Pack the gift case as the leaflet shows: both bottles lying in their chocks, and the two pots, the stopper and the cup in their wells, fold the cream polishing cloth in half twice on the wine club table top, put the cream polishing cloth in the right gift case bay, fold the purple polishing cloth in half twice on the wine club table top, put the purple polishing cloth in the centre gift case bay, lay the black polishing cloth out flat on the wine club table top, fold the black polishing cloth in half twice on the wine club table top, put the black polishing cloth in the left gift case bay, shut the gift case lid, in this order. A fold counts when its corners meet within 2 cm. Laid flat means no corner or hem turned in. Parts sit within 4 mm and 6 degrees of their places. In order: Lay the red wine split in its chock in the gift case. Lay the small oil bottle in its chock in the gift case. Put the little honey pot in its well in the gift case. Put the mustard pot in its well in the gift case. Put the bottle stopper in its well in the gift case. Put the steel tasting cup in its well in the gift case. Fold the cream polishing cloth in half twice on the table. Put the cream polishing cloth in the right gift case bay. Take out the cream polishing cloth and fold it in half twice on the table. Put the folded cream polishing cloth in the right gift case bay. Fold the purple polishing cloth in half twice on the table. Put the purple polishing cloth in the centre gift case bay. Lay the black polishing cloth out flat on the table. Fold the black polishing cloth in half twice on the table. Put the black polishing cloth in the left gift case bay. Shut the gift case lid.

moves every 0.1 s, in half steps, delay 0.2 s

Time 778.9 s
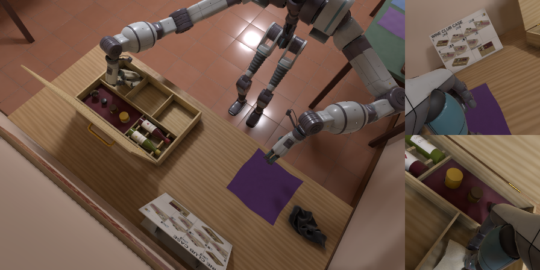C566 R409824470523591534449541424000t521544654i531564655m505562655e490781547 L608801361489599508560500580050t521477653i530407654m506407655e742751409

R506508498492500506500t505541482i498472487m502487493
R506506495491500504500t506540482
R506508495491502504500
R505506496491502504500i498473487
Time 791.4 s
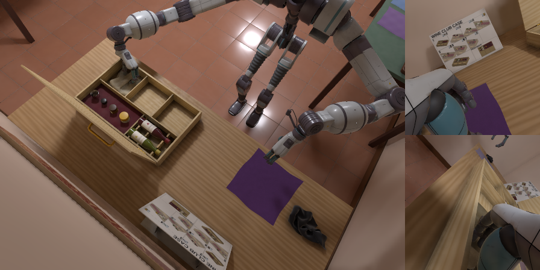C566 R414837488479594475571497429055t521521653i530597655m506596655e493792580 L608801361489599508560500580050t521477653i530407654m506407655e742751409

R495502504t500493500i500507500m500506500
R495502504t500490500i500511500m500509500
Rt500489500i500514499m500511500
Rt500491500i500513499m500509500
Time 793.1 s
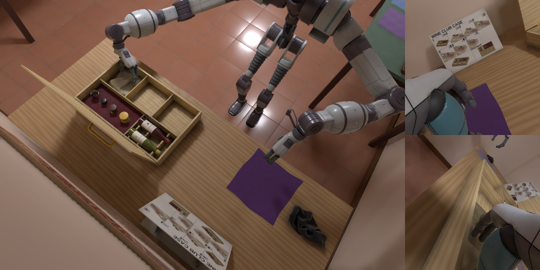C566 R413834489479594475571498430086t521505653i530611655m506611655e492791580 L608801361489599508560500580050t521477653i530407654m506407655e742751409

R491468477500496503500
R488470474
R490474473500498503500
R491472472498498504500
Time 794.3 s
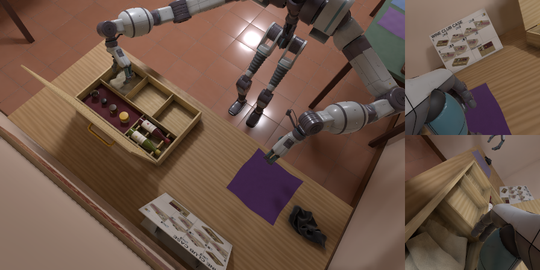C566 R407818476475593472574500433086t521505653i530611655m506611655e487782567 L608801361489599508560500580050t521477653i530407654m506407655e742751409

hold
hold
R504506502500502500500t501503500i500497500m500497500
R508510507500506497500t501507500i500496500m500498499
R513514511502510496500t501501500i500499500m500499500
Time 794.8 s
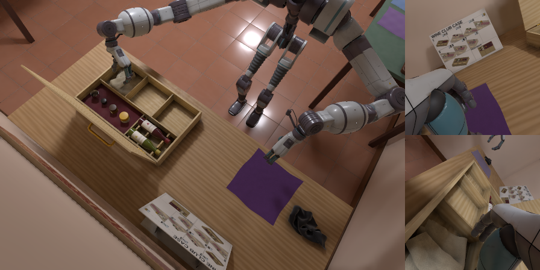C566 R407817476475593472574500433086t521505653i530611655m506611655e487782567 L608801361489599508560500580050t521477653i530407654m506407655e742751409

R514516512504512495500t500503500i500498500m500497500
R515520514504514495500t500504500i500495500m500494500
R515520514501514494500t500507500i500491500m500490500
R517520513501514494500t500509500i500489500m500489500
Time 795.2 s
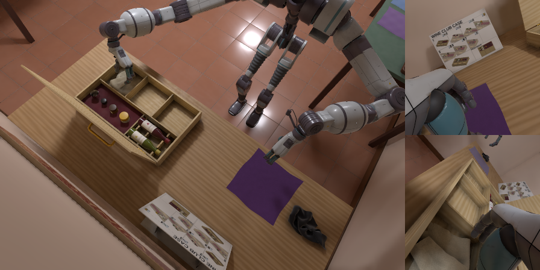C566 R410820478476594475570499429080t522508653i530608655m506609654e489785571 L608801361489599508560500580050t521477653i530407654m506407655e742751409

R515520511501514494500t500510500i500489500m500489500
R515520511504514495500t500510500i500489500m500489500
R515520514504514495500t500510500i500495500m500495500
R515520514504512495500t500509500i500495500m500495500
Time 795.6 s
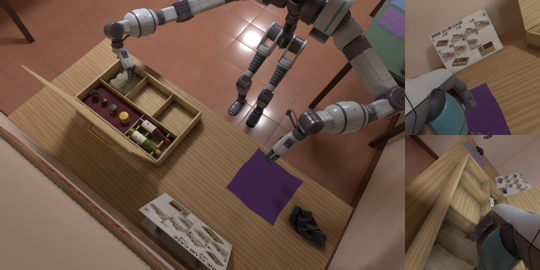C566 R413824481477595479562498422059t522518653i530597655m506597654e491789577 L608801361489599508560500580050t521477653i530407654m506407655e742751409

R515520514501512494500t500509500i500495500m500495500
R513516511500510497500t500508500i500495500
R508510507500508497500t500503500i500494500m500495500
R504504502t500503500i500495500m500495500
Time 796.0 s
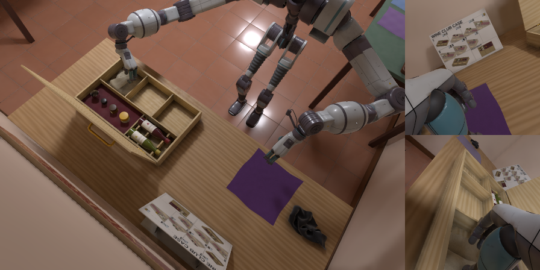C566 R416828483479596483554498416040t522529653i530589655m506589654e494793582 L608801361489599508560500580050t521477653i530407654m506407655e742751409

Rt500504499i500496499m500498499
Rt501515496i500491497m500495498
Rt499501500i500499500m500498500
Rt500504499i500496500m500498500
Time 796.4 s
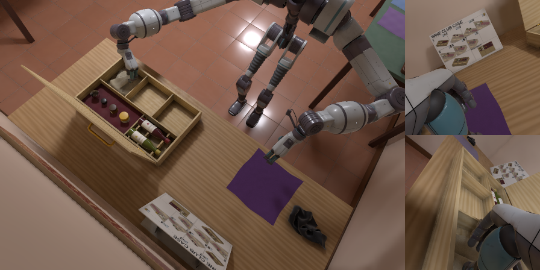C566 R417830484479597484551497414029t522534653i530582655m506583654e495794584 L608801361489599508560500580050t521477653i530407654m506407655e742751409

Rt499493502i500504502m500502501
Rm500501501
hold
hold
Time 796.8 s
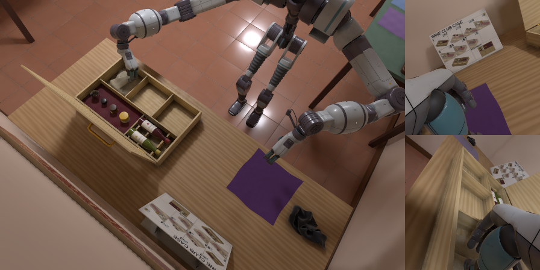C566 R417830484479597484551497414020t522539652i530578654m506581654e495794584 L608801361489599508560500580050t521477653i530407654m506407655e742751409

R501502502
R501506502
R500510503
R500512503500502500500
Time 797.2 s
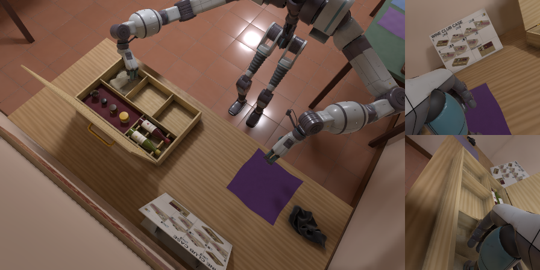C566 R417830484479597484552497414026t521535653i530581655m506582655e495794584 L608801361489599508560500580050t521477653i530407654m506407655e742751409

R501512502
R501512502
R501512502
R501512502499502498500
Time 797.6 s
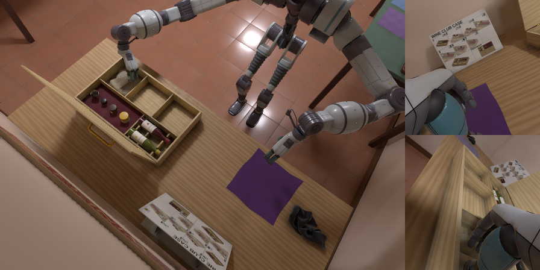C566 R417832485479597484551497414026t521535653i530581655m506582655e495795584 L608801361489599508560500580050t521477653i530407654m506407655e742751409

R501512502
R501512502
hold
R500506500
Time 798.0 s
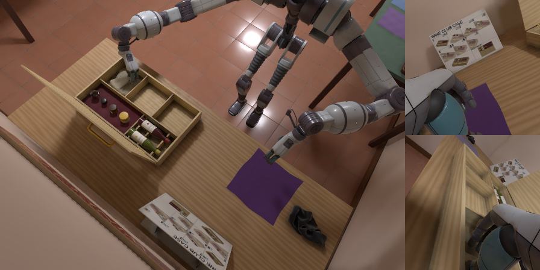C566 R418835485480597484550496413026t521535653i530581655m506582655e496796585 L608801361489599508560500580050t521477653i530407654m506407655e742751409

hold
hold
hold
hold
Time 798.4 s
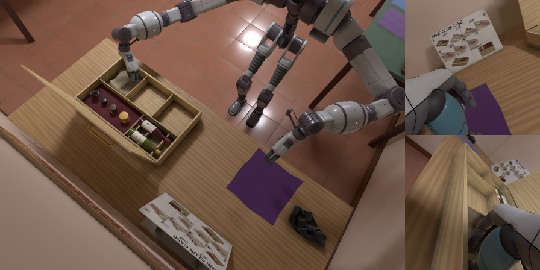C566 R418836485479597484550496413026t521535653i530581655m506582655e496796585 L608801361489599508560500580050t521477653i530407654m506407655e742751409

R500502500
hold
R500504500
R499504498
R499504498
R499504498t500499500
hold
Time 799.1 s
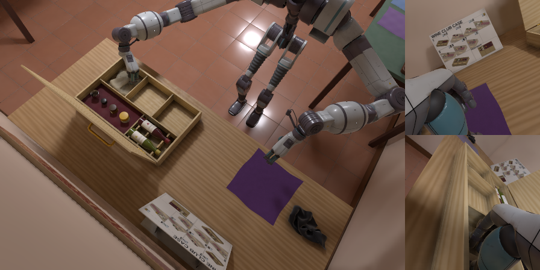C566 R417836485480597484550496413026t521535653i530581655m506582655e496796584 L608801361489599508560500580050t521477653i530407654m506407655e742751409

R500504500
hold
hold
Ri501500500
hold
hold
Rt501499501
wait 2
R498506501
Ri499501499
hold
Rt500498500
Ri500500501
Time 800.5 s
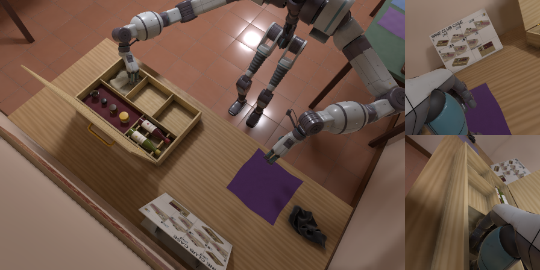C566 R417837485479597484550496413026t521535654i530581654m506582655e496796584 L608801361489599508560500580050t521477653i530407654m506407655e742751409

hold
R499504498501502502500
R500506497505502504500
R500506497508504504500
R500506497511504505500
R500508497511502505500
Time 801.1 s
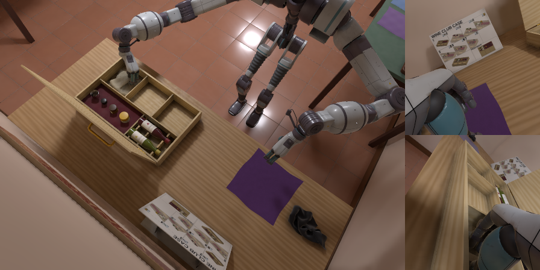C566 R417837485478596486549498413027t521534653i530581655m506582655e496796584 L608801361489599508560500580050t521477653i530407654m506407655e742751409

R500506500t500501500
hold
R498506501
Ri501501500
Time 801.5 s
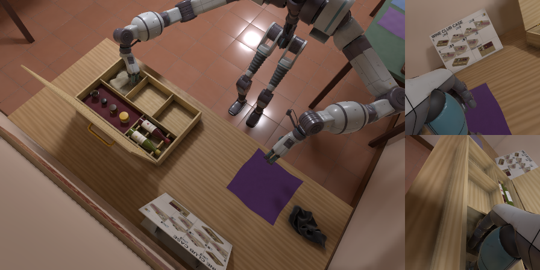C566 R418836485475597492548505412027t521534653i529580655m506582655e496795584 L609801361489599508560500580050t521477653i530407654m506407655e742751409

hold
R498504501i501501500
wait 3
R500504500500502500500
R501504502497502500500
R500506503496502498500
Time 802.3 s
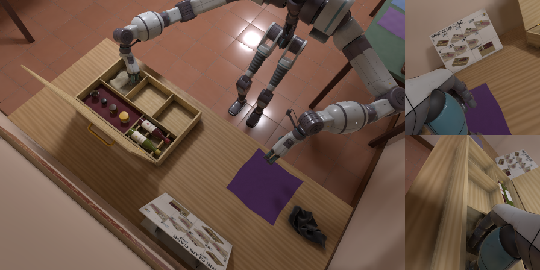C566 R418836485475597492548505412027t521535653i530581654m506582655e496795584 L608801361489599508560500580050t521477653i530407654m506407655e742751409

R500506503496500498500i500501501
R500506500496500498500
R500504500
Ri500502500
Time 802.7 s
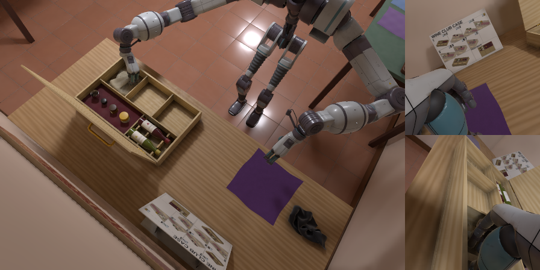C566 R418836485476597489547501412027t521535653i530581655m506582655e496796585 L608801361489599508560500580050t521477653i530407654m506407655e742751409

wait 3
R498504501t500497500i500505501m500502500
R498504504500498500500
R496506505499496498500i500506501
R494506505499494498500t500497500i500507500m500503500
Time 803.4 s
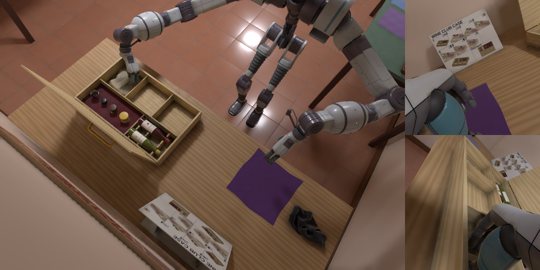C566 R418836485477597488547500412027t521534653i530581654m506582655e497796585 L608801361489599508560500580050t521477653i530407654m506407655e742751409

R494506505500494500500t500499500m500502500
R495504504500494500500t500495500i500508500m500505500
R495504504500494500500t500498500i500505501m500501500
R494504505500494500500t501494500i500507501m500504500
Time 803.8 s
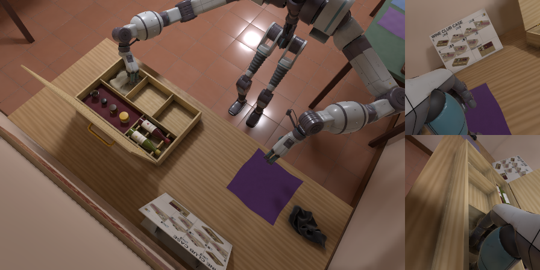C566 R417837486478597486550499413035t521531653i530586654m506585655e496796585 L608801361489599508560500580050t521477653i530407654m506407655e742751409

R494504505500494500500t501496500i500504501m500501500
R494506505500494500500t501494500i500507500m500505500
R495506504499494498500t500499500i500503500m500502500
R494504505500494500500t500496500i500506499m500505500
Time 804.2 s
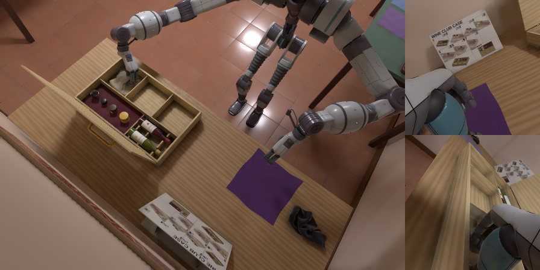C566 R416837487479597485553498415044t522527653i530592655m506589655e495795584 L608801361489599508560500580050t521477653i530407654m506407655e742751409

R495504504500496500500t500495500i500507499m500505500
R497504502
Rt500496500i500505500
Rt500496500i500502500
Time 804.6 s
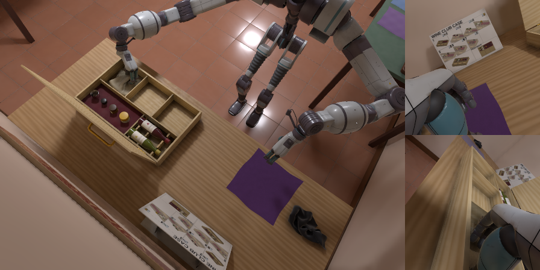C566 R415837488480596483557497418052t522523653i530597654m506594655e495794582 L608801361489599508560500580050t521477653i530407654m506407655e742751409

hold
Ri500499501
hold
Ri501498501
Ri501501500m500499499
Rt500504500i500498500m500498499
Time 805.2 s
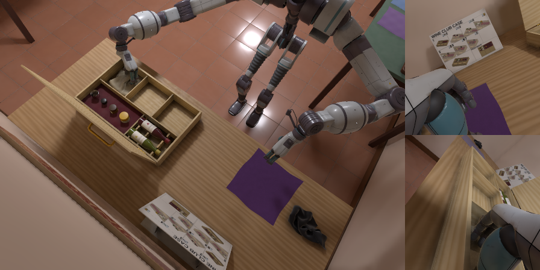C566 R415837488480596483557497418059t521519653i529600655m506596655e495794582 L608801361489599508560500580050t521477653i530407654m506407655e742751409

Rt501509499i500495499m500497499
Rt501512499i500492500m500496500
R500504500500502500500
R499504498499502498500t500504500i500496500m500497500
R498506501499504498500i500497500m500497500
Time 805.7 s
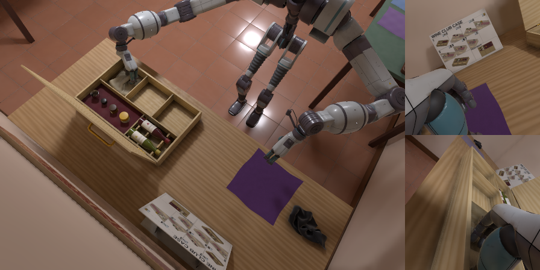C566 R415837488480596483557497418046t522527652i530595654m506592654e495794582 L608801361489599508560500580050t521477653i530407654m506407655e742751409

Rt499499501i500498500
R498504501
Rm500499500
Ri500498500m500498500
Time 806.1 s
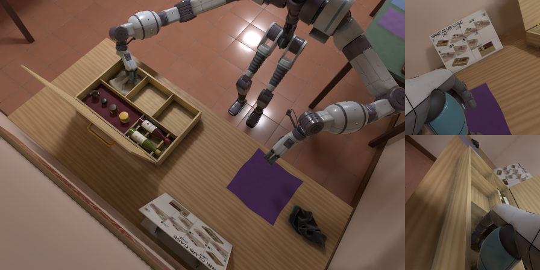C566 R415837488480596483555496416041t521529653i530593655m506589654e495794583 L608801361489599508560500580050t521477653i530407654m506407655e742751409

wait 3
Rt500499500
R498506501500498500500t500494500i500502500m500505501
R495506504t500496500i500499500m500504500
R495506504500496500500t500492500i500503500m500507500
R495506504t501496500i500499500m500502500
R495506504502496499500t501493500i501503500m500505500
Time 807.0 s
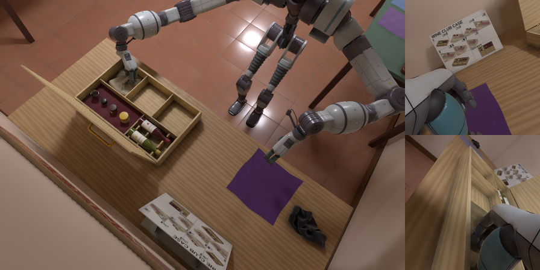C566 R415837488480596482555496417045t521527653i529593655m506590655e495794583 L608801361489599508560500580050t521477653i530407654m506407655e742751409

R494506505502496499500i501501500m500502500
R494506505500496500500t501491501i501505500m500505500
R495506504500496500500t501494501i500502500m500502500
R495506506t501491501i500505500m500504500
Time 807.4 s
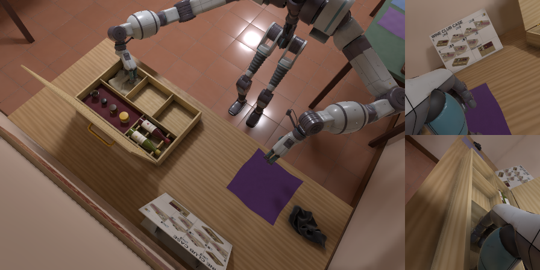C566 R414837489481597482558496418053t521522653i530596655m506595654e494793581 L608801361489599508560500580050t521477653i530407654m506407655e742751409

R494506505502496499500t501493500i500503500m500502500
R494506505500496500500t502490500i500506500m500505500
R495506504500496500500t502493500i500503500m500502500
R495506504500496500500t502491500i500506500m500504500
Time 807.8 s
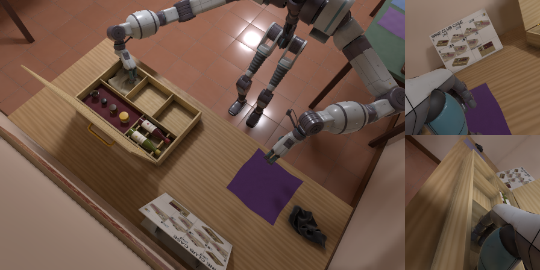C566 R413837489482597482560496420063t521516653i530600655m506599654e493792581 L608801361489599508560500580050t521477653i530407654m506407655e742751409

R495506504t502494500i500504500
Rt502491499i500507499m500506500
Rt502489499i500507500m500508500
Rt502486499i500508500m500510500
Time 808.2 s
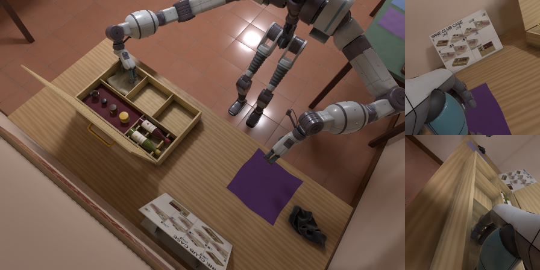C566 R412837490482597481562497421075t521509653i530605655m505603654e493792580 L608801361489599508560500580050t521477653i530407654m506407655e742751409

Rt502486499i500507500m500509500
Rt501490499i500504500
hold
Rt501496500i500504500
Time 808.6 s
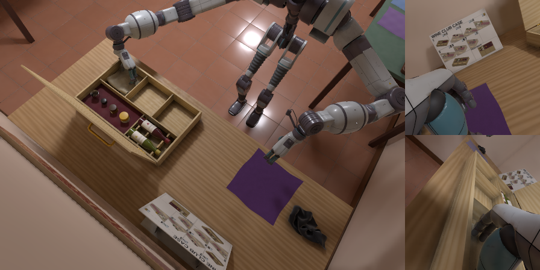C566 R412837490482597481562497421095t522498652i530613655m505613654e493792580 L608801361489599508560500580050t521477653i530407654m506407655e742751409

Rt501499500
Rt501501501i500503500
Rt500504501i499500500m500499500
Rt500510502i500496500m500498500
Rt500515502i500493500m500496500
Rt500520502i500490501m500495500
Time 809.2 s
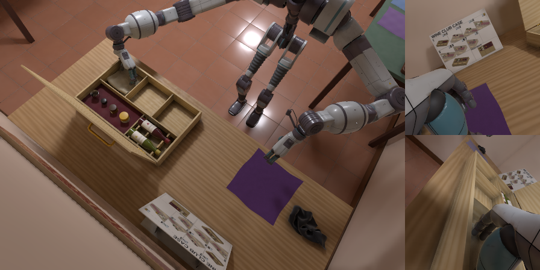C566 R412837490482597482562497421100t522494653i530615655m505615654e493792580 L608801361489599508560500580050t521477653i530407654m506407655e742751409

R499498498500500500500t501515501i500493501
R499490498t501504500i500501500m501500500
R496480495t501491499i500509499m500505500
R495468494499498498500t500486499i500512499m500507500
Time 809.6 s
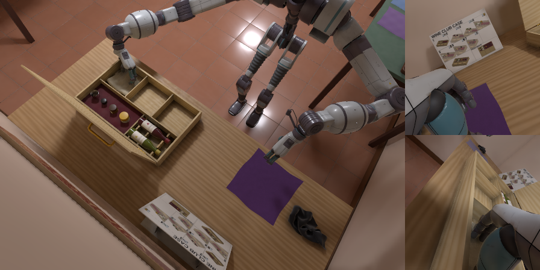C566 R412837490481597482562497421077t520511655i530605656m505611654e493791580 L608801361489599508560500580050t521477653i530407654m506407655e742751409

R493464488498496501500t500489499
R491466482498494504500t500494499m500503500
R491472474498492504500
R492472469496490505500i500501500
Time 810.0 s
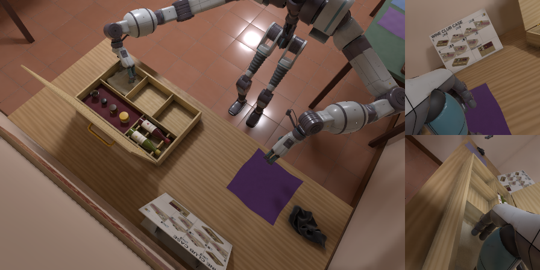C566 R411831489481596481563497422096t521501654i530616655m506617654e491789578 L608801361489599508560500580050t521477653i530407654m506407655e742751409

R492474466496488505500
R492474469498488507500
R490472470498490507500
R489472471498490507500
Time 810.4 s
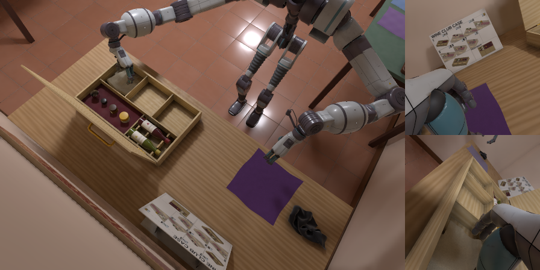C566 R409826483480595478568497427099t521498653i530618655m506617654e489786572 L608801361489599508560500580050t521477653i530407654m506407655e742751409

R490476473498490504500
R492482479498494504500
R495490486500496503500
hold
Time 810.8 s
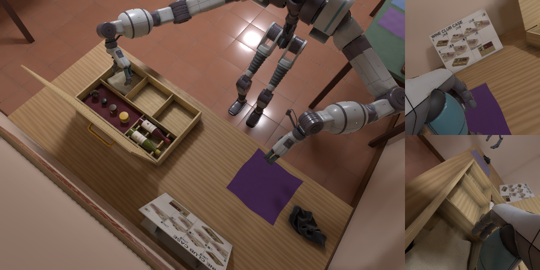C566 R407820476478594474574499432099t521498653i530618655m506617654e487781565 L608801361489599508560500580050t521477653i530407654m506407655e742751409

hold
R501500502
hold
hold
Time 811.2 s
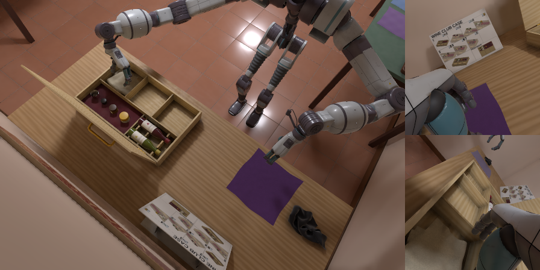C566 R406819475477594474575500434099t521498653i530618655m506617654e487780563 L608801361489599508560500580050t521477653i530407654m506407655e742751409

hold
R501498502500508500500m500501500
R502496503499518498500t500498500i500501500m500502500
R505494504499526496500
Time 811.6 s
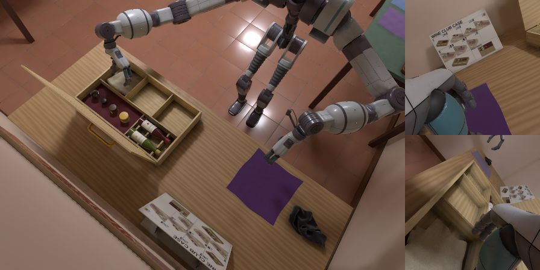C566 R406818475477594474574500433099t521498653i530618655m506618654e487780563 L608801361489599508560500580050t521477653i530407654m506407655e742751409

R505494504499530496500i500501500
R505492504499534496500t500499500i500502500m500501500
R505492504499534496500t500499500m500502500
R505492504498534494500t500498500i500502500
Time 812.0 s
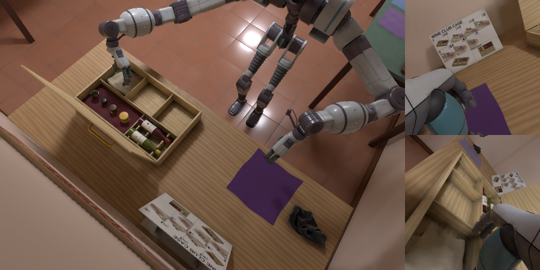C566 R407817476475594478560498420102t521496653i530619655m506619654e489784569 L608801361489599508560500580050t521477653i530407654m506407655e742751409

R505494504498534494500
R505494504500534493500i500501500m500502500
R505492504501532494500t500499500i500501500
R504492502499532496500t500499500i500502500m500502500
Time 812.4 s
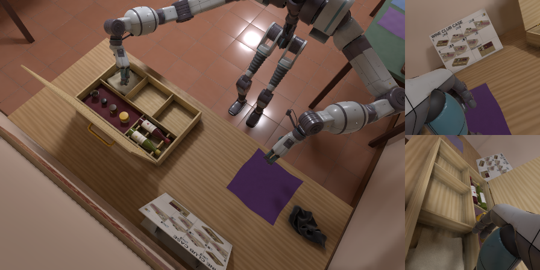C566 R408816477474595485539496408107t521494653i530621655m506621654e491789576 L608801361489599508560500580050t521477653i530407654m506407655e742751409

R504494502499534496500
R504500505497534492500t500499500m500501500
R504502505496532491500t500499500m500501500
R502504503495532489500
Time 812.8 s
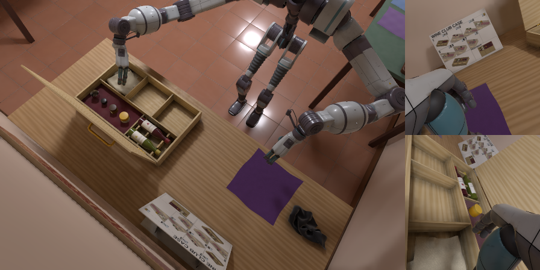C566 R409814477475596491515495401110t521493653i530623655m506623654e493791580 L608801361489599508560500580050t521477653i530407654m506407655e742751409

R502504503495532489500t500499500i500501500m500501500
R501506502496532491500
R502506503496530491500m500501500
R502506503495530489500
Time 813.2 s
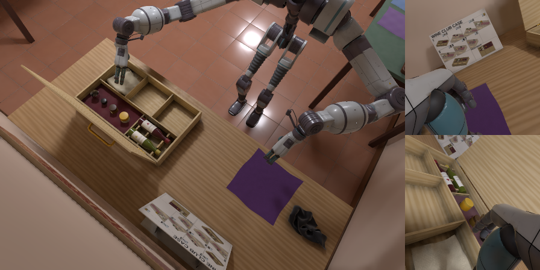C566 R410815478481598493491491401112t521492653i530624655m506624654e495794583 L608801361489599508560500580050t521477653i530407654m506407655e742751409

R502506503495532489500t501499500i500501500m500501500
R502506503495532489500
R502506503496532491500m500501500
R504506505496532491500
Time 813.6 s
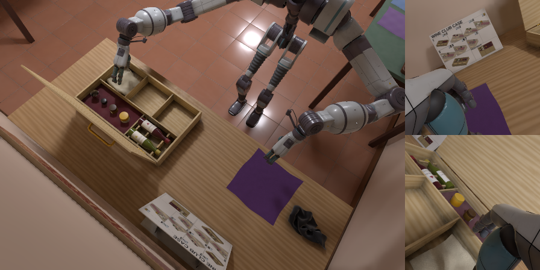C566 R411816479487599493468489406114t521491653i530625655m506625654e497798585 L608801361489599508560500580050t521477653i530407654m506407655e742751409

R505506504496530491500
R502504503497524492500
R501502502498516494500
R501504502498508497500
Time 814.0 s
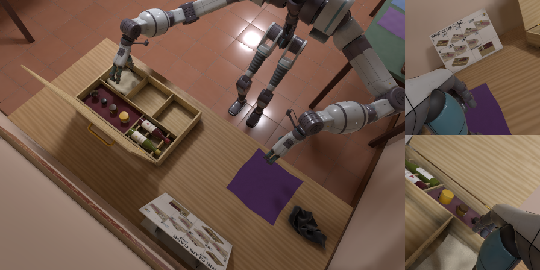C566 R411817480493599491448489415115t522491653i530626655m506625654e500801586 L608801361489599508560500580050t521477653i530407654m506407655e742751409

hold
hold
hold
hold
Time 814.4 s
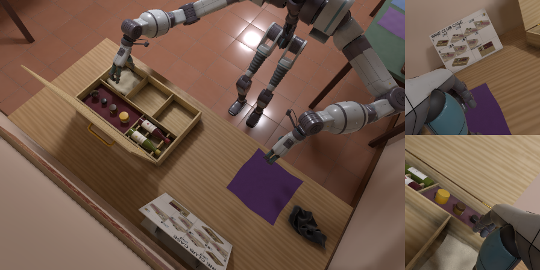C566 R412818480494599491443489419115t522491653i530626655m506625654e501802586 L608801361489599508560500580050t521477653i530407654m506407655e742751409

hold
R500502500
R499506498
R499512498
R499514498
R500514500
R500512500503500500500
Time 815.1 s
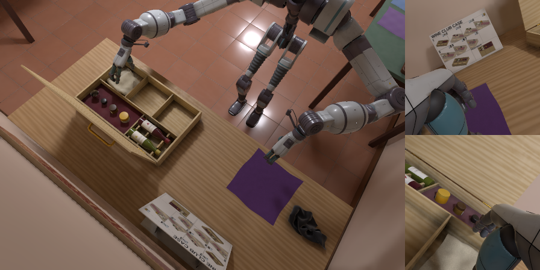C566 R411819480494599491443489418115t522491653i530626655m506625654e501803586 L608801361489599508560500580050t521477653i530407654m506407655e742751409

R498512501
R498510501
R500512500
R500512500
